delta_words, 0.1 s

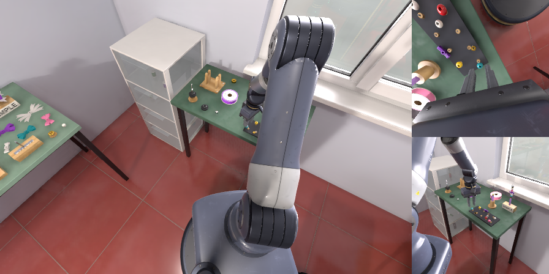R 202 702 524, 0 100 1, -74 1 -68, 24. Base. Camera 755, 0 85 53, 100 0 0

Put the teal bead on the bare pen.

R down 9 near 1 B500500500
